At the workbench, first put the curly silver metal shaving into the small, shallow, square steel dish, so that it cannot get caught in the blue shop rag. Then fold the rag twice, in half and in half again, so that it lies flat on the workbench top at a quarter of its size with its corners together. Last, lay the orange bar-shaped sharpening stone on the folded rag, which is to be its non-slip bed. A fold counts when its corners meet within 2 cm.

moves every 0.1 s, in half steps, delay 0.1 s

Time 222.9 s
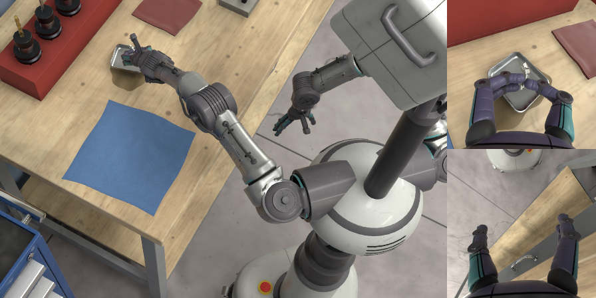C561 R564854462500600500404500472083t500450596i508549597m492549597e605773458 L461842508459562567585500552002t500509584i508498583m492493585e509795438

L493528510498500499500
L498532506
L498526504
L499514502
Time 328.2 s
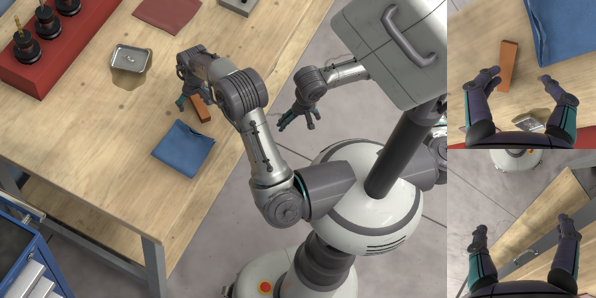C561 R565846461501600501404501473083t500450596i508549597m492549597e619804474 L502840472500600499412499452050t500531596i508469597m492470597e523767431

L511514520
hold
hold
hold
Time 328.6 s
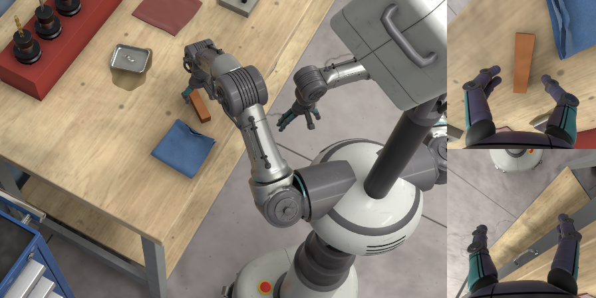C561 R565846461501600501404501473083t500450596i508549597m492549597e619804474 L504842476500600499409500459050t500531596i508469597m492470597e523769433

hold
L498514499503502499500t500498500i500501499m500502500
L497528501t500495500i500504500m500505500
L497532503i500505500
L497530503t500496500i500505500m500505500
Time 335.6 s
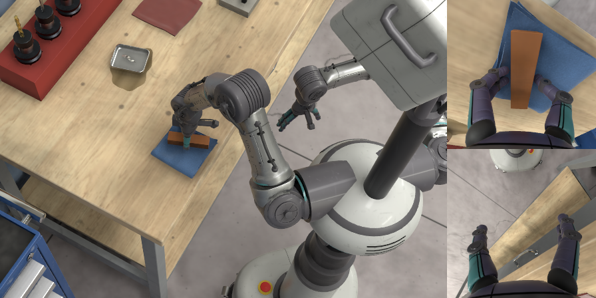C561 R565846461501600501404501473083t500450596i508549597m492549597e619804474 L497850450500600500485500401035t500524596i508477597m492477597e523763427

Lt500501500
L501498498
L501488498
L504476500
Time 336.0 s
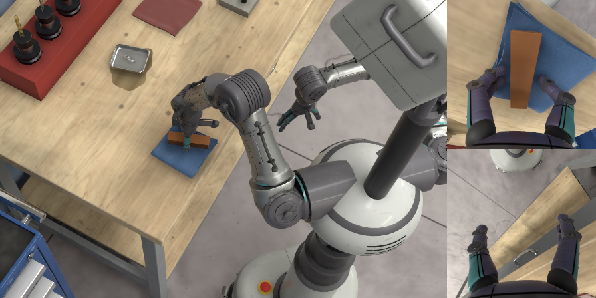C561 R565846461501600501404501473083t500450596i508549597m492549597e619804474 L498849450500600500485500401039t500526596i508475597m492476597e523763426

L520460498
L539444495
L554440495
L563448494
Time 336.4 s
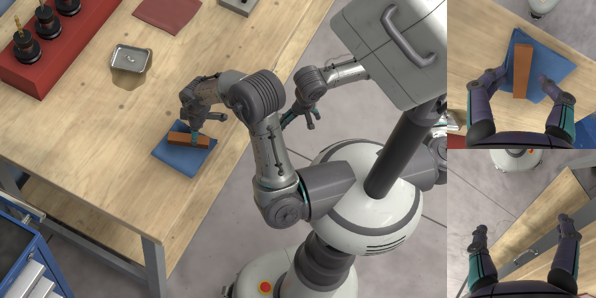C561 R565846461501600501404501473083t500450596i508549597m492549597e619804474 L505838449500600500485500401039t500526596i508475597m492475597e532756421

L565460495498500499500
L563468494
L554474495
L541482496500500500500
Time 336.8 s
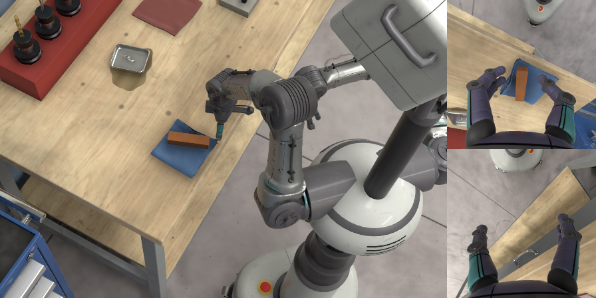C561 R565846461501600501404501473083t500450596i508549597m492549597e619804474 L519831448500600500485500401039t500526596i508475597m492475597e545751415

L523490497
hold
hold
hold
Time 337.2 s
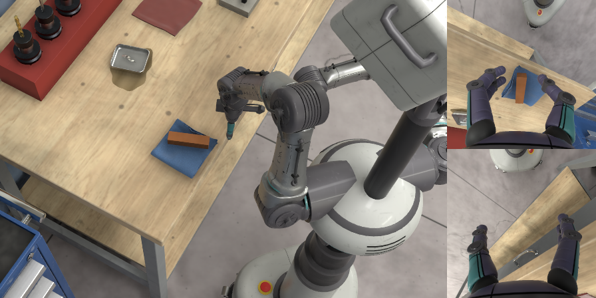C561 R565846461501600501404501473083t500450596i508549597m492549597e619804474 L522829448500600500485500401039t500526596i508475597m492475597e547751414

hold
hold
hold
hold
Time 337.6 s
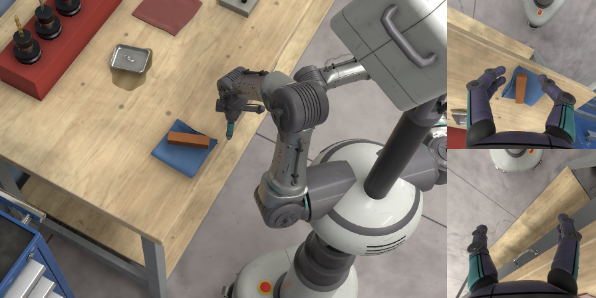C561 R565846461501600501404501473083t500450596i508549597m492549597e619804474 L522829448500600500485500401039t500526596i508475597m492475597e547751414

hold
hold
hold
hold
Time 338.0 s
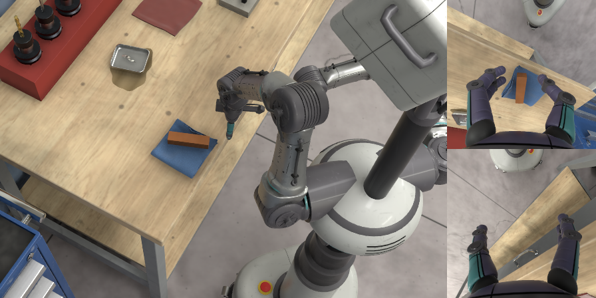C561 R565846461501600501404501473083t500450596i508549597m492549597e619804474 L522829448500600500485500401039t500526596i508475597m492475597e547751414

done
